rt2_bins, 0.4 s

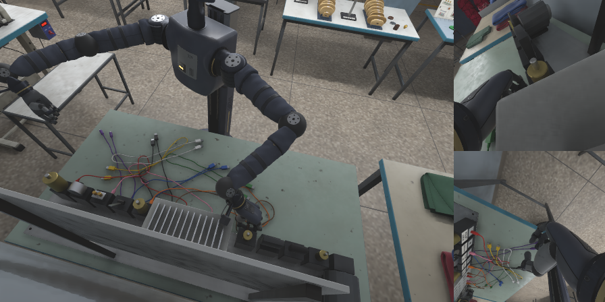R 655 -244 154, -24 91 -34, 9 -33 -94, 10, tips 18 29 107, 18 65 108, 6 43 74, -10 41 66, -22 40 59. L 435 627 29, 20 11 -97, 47 -88 0, 1, tips 17 -35 106, 19 -56 108, 7 -45 62, -10 -44 55, -22 -42 50. Base. Camera 684 678 862, -46 -34 -82, -65 76 5

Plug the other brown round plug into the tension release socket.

0 128 128 128 128 128 128 227 128 128 128 128 128 128 128 128 128 128 128 128 128 128 128 131 130 128 128 128 128 255 129 122 124 129 134 124 128 128 129 128 128 128 128 128 128 128 128 128
